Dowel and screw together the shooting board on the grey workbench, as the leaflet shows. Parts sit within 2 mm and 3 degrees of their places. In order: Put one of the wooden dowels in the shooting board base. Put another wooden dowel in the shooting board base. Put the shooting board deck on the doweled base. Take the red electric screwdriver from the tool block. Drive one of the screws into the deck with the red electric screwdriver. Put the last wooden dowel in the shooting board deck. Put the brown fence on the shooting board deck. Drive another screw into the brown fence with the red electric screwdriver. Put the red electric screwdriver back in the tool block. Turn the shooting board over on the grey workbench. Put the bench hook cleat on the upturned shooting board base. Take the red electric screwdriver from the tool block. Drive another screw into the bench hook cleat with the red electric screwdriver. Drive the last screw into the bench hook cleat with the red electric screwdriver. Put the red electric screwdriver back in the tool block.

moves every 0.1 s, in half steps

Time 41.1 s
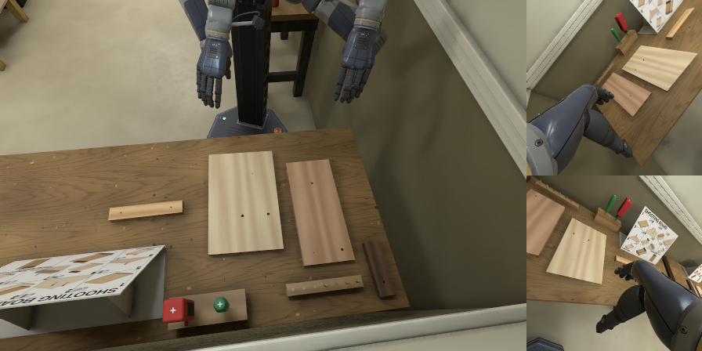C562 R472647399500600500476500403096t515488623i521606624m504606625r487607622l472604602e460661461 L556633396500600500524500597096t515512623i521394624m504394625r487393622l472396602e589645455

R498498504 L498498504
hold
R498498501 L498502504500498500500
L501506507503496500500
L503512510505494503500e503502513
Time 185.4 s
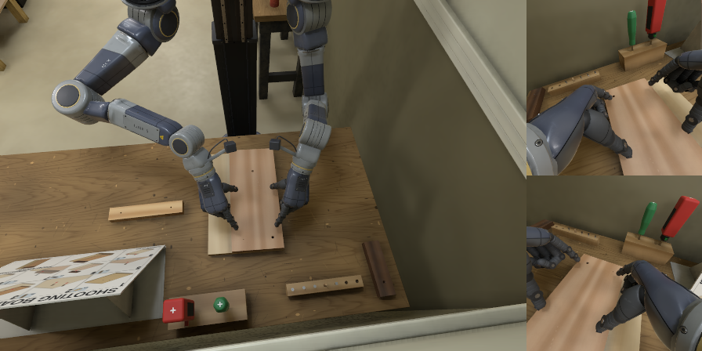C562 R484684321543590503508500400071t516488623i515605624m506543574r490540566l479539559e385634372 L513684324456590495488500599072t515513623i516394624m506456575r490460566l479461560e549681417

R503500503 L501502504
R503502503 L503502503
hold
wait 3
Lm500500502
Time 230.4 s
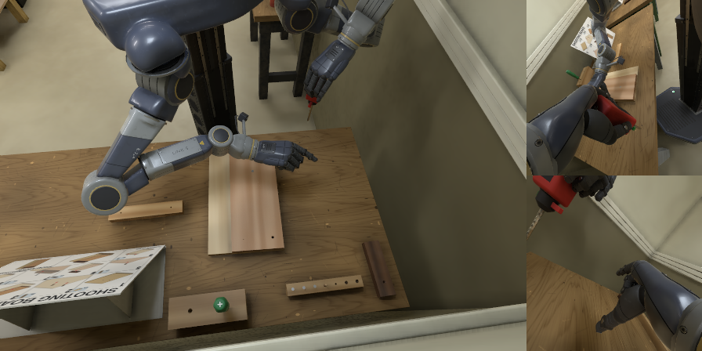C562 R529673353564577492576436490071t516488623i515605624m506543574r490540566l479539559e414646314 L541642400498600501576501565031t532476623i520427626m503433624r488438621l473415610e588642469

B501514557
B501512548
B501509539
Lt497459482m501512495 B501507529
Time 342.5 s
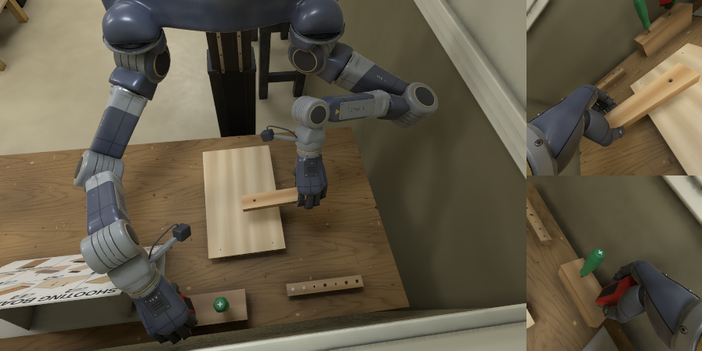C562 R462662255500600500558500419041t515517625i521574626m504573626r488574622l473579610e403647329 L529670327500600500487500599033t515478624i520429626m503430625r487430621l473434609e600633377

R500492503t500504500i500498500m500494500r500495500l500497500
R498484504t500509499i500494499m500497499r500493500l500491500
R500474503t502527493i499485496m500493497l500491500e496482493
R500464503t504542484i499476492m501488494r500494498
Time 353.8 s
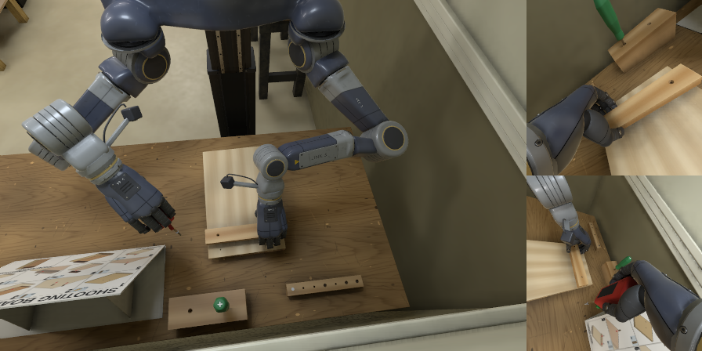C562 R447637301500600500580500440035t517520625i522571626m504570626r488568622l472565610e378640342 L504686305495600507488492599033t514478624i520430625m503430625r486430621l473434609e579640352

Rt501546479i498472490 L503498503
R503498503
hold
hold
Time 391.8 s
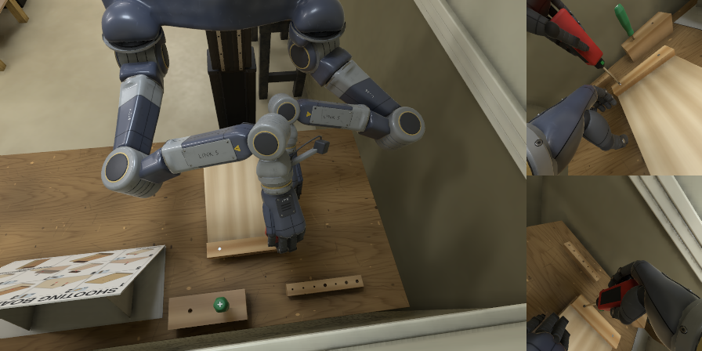C562 R516646295492600499539502408033t499519622i524564624m505570625r488576622l472565610e436623317 L514672331500600500487500599064t515493624i521414625m505414625r488414622l473412609e588635358

hold
hold
hold
hold
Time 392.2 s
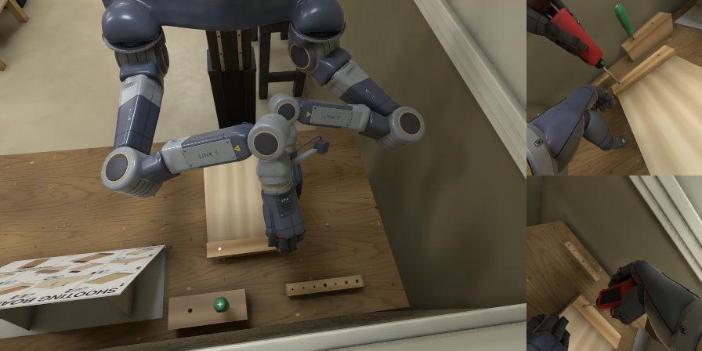C562 R516646295492600499539502408033t499519622i524564624m505570625r488576622l472565610e436623317 L514672331500600500487500599064t515493624i521414625m505414625r488414622l473412609e588635358

hold
hold
hold
hold
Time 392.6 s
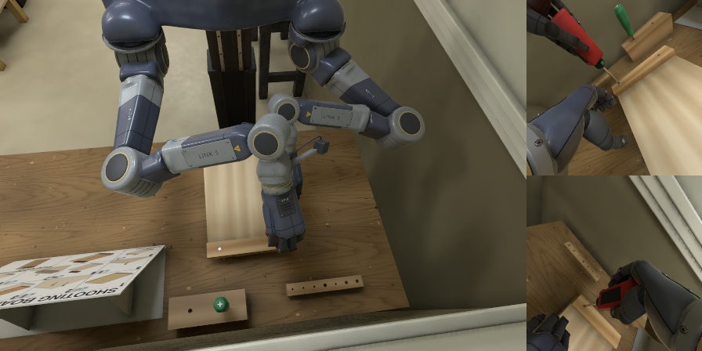C562 R516646295492600499539502408033t499519622i524564624m505570625r488576622l472565610e436624317 L514672331500600500487500599064t515493624i521414625m505414625r488414622l473412609e588635358

hold
hold
hold
Rt519547482r500492498
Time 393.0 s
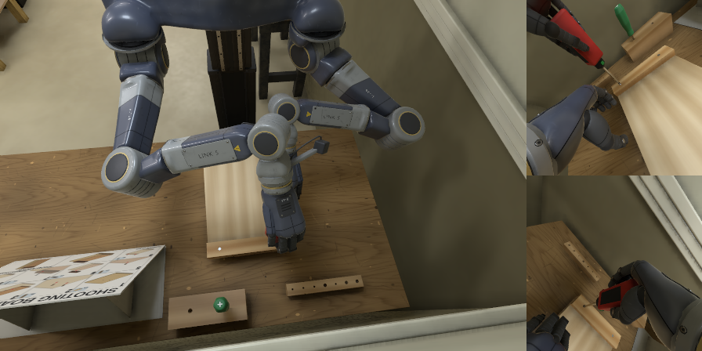C562 R516646295492600499539502408033t499519622i524564624m505570625r488576622l472565610e436624317 L514672331500600500487500599064t515493624i521414625m505414625r488414622l473412609e588635358

hold
hold
hold
hold
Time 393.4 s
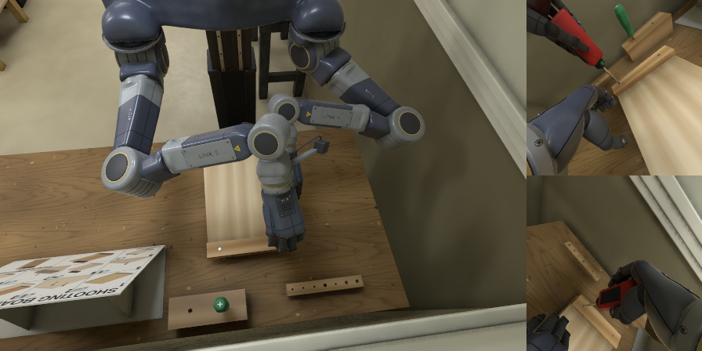C562 R516646295492600499539503408033t500519622i524565624m505570625r487576622l472565610e436624317 L514672331500600500487500599064t515493624i521414625m505414625r488414622l473412609e588635358

hold
Ri496479492r501494499
hold
hold
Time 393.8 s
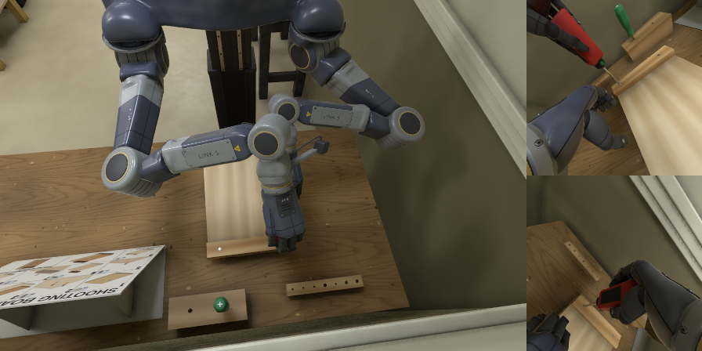C562 R516646295492600500539503408034t500519622i521566624m505570625r488576622l472565610e436624317 L514672331500600500487500599064t515493624i521414625m505414625r488414622l473412609e588635358

hold
hold
hold
hold
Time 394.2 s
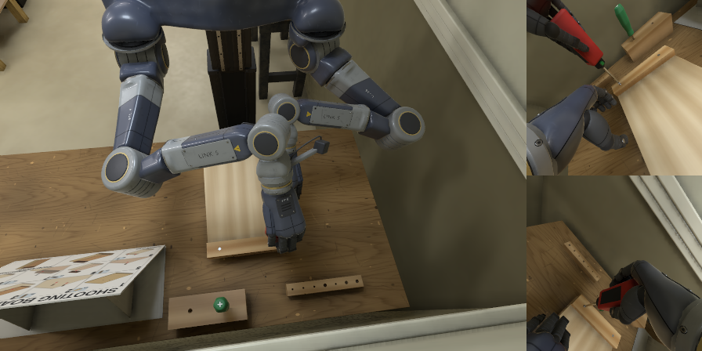C562 R516646295492600500539503408034t500519622i520566624m504570625r488576622l472565610e436624317 L514672331500600500487500599064t515493624i521414625m505414625r488414622l473412609e588635358

R497510503
R497516503
R498520504
R498522504500502500500
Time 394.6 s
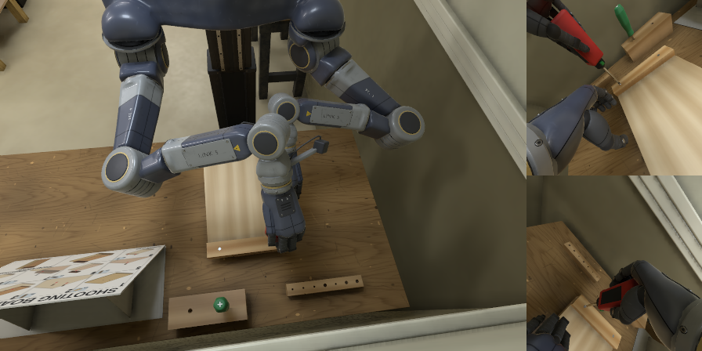C562 R516647296493600499539502408034t499519622i520566624m504570625r488576622l472565610e436624317 L514672331500600500487500599064t515493624i521414625m505414625r488414622l473412609e588635358

R497522503m500485495r500493498
R496524501
hold
R497524503503504500500
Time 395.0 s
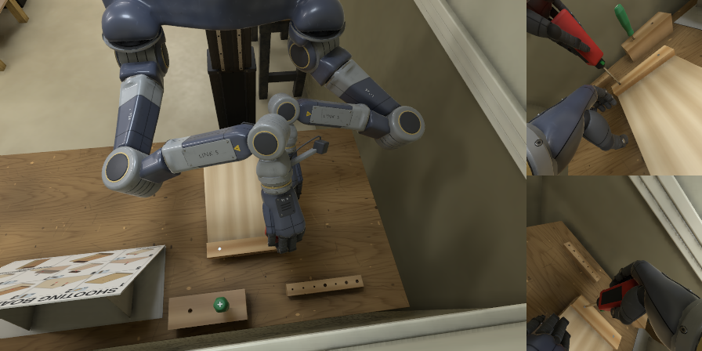C562 R516647295493600499538501408033t498520622i520565624m504571625r487576622l472565610e436624317 L514672331500600500487500599064t515493624i521414625m505414625r488414622l473412609e588635358

hold
R497524503
hold
R495524504
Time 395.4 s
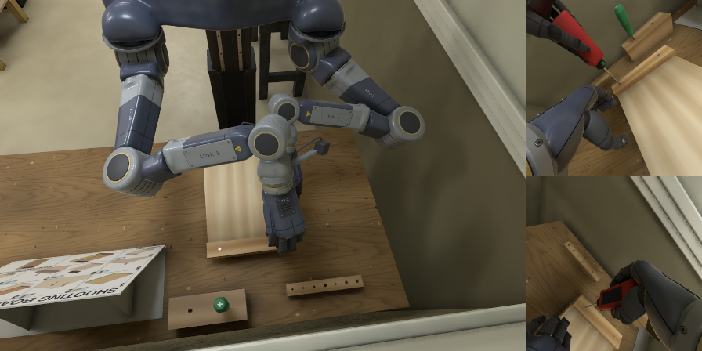C562 R516647296493600499538502407033t498520622i520565624m504571625r487576622l472565610e436624317 L514672331500600500487500599064t515493624i521414625m505414625r488414622l473412609e588635358

R495524504500504500500i500479492r500493499
hold
hold
R497524503
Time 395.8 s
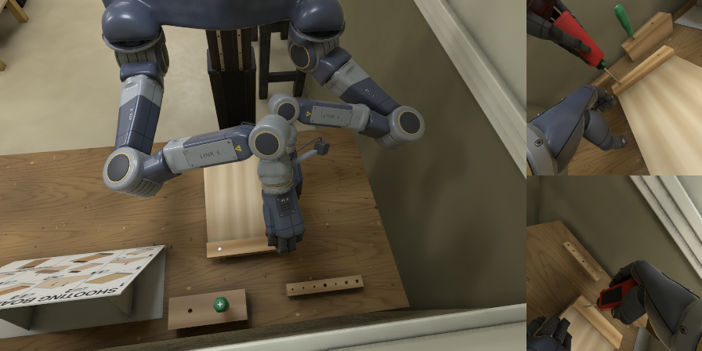C562 R516648296493600498537501407033t497520622i521565624m505571625r487577622l472565610e436625317 L514672331500600500487500599064t515493624i521414625m505414625r488414622l473412609e588635358

R497524503503504500500
hold
R495524504
hold
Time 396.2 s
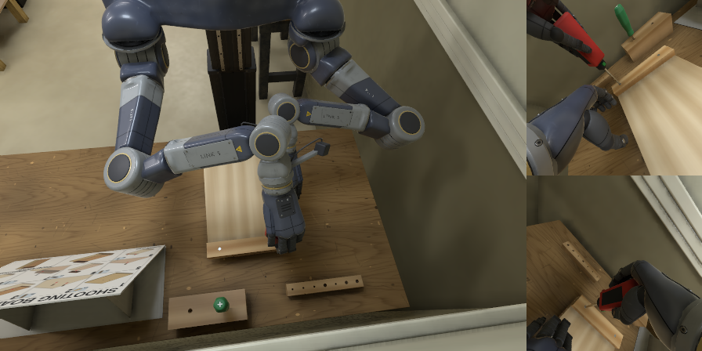C562 R516648295493600499536501407032t496520621i521564624m505571625r487577622l472565610e436625317 L514672331500600500487500599064t515493624i521414625m505414625r488414622l473412609e588635358

R495524504
hold
R495524504503504500500
R495524504
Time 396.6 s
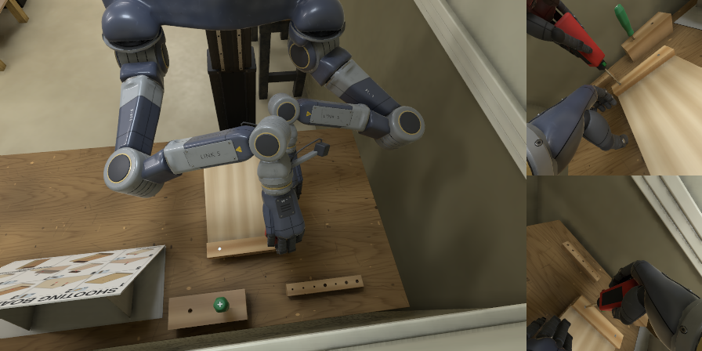C562 R516649295493600499536501407032t496520621i521564624m505571625r487577622l472565610e436625317 L514672331500600500487500599064t515493624i521414625m505414625r488414622l473412609e588635358

R497524505
R497526505
Rr501493499
hold
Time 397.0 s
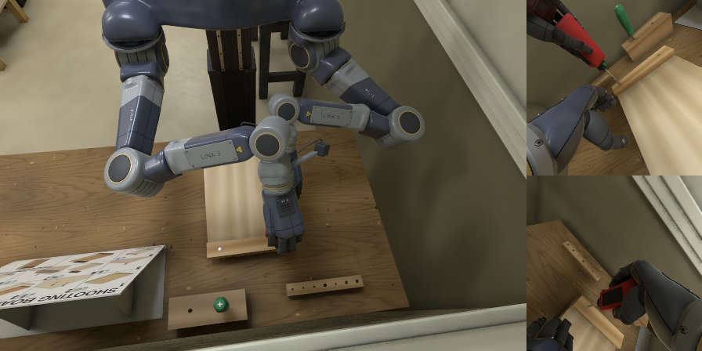C562 R516649296493600498536501407032t495521621i521564624m505571625r488578622l472565610e436625317 L514672331500600500487500599064t515493624i521414625m505414625r488414622l473412609e588635358

R495524504501504502500
R495524504
R495524504
R495526504
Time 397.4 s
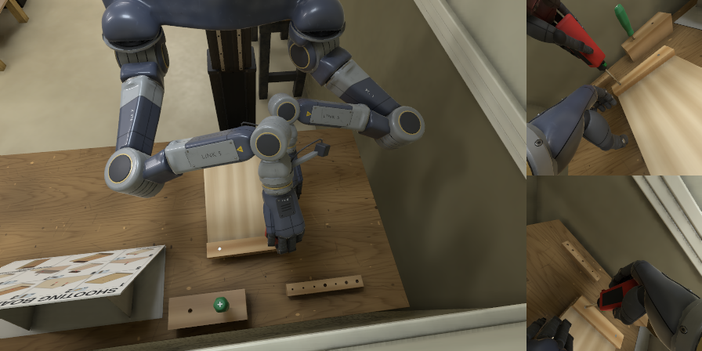C562 R516649296493600498535500406032t494521621i521563624m505571625r488578622l472565610e437626317 L514672331500600500487500599064t515493624i521414625m505414625r488414622l473412609e588635358

hold
hold
R498498501500500500500t525545484r500493499
hold
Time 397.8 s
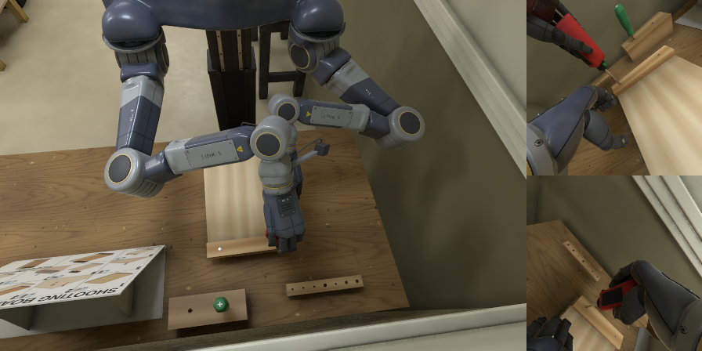C562 R516649295493600497537500407032t496520621i522564624m505571625r488578622l472565610e436625317 L514672330500600500487500599064t515493624i521414625m505414625r488414622l473412609e588635358

hold
R497502503
hold
R498498501t521545483
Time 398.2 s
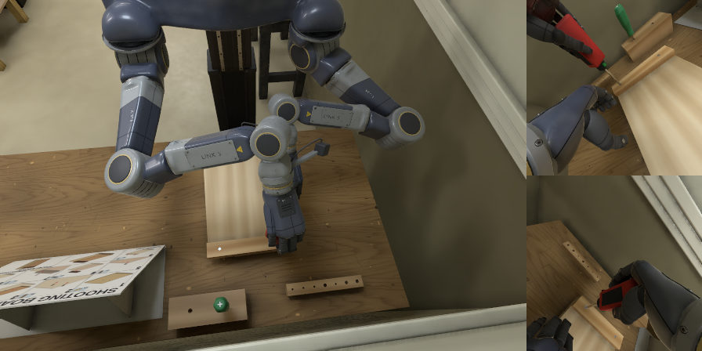C562 R516649296493600498537501407032t496521621i522564624m505571625r488578622l472565610e437625317 L514672331500600500487500599064t515493624i521414625m505414625r488414622l473412609e588635358

R497486500
R497470500t518545483i499479492
R499456498
R493452498t513545483i498476491
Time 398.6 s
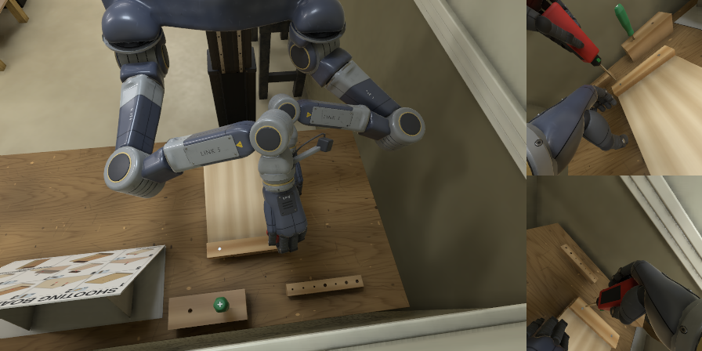C562 R516642295493600498536501407033t500520622i523566625m505572626r488577622l472565610e438623317 L514672330500600500487500599064t515493624i521414625m505414625r488414622l473412609e588635358

R474454488497506500500
R450460474497512500500t512545483i497477491
R425476466496516501500e445490496
R408490462496518501500e432500499
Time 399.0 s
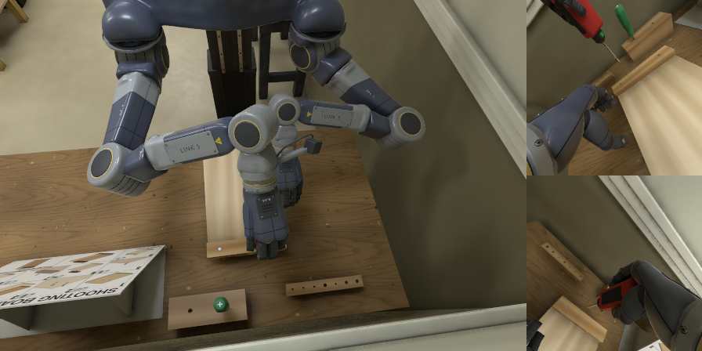C562 R504636288492600496527498404033t497521621i521565625m505572626r488578622l472565610e431619316 L515672330500600500487500599064t515493624i521414625m505414625r488414622l473412609e588635358

R403496458496518501500t513544484r501494499e430508503
R405496457496518501500e433508506
R409496456496520501500e437506508
R412498453496520501500e444506510
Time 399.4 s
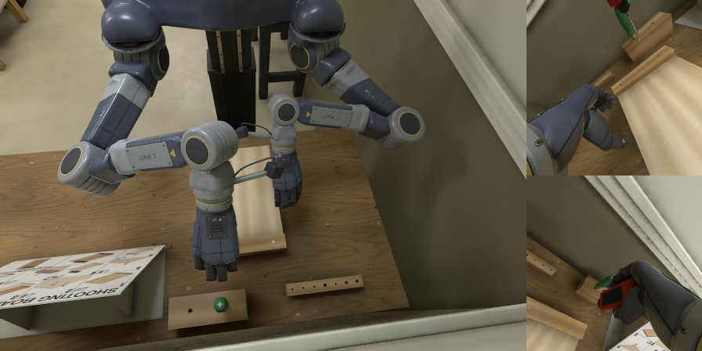C562 R483636278492599494512495401032t494521621i521564625m505571626r488579622l472565610e416621317 L514672330500600500487500599064t515493624i521414625m505414625r488414622l473412609e588635358

R416496445496520501500e452502511
R425494437496520501500t514543484e464498509
R437496430494520502500e478494505
R450502430494518502500e491494502
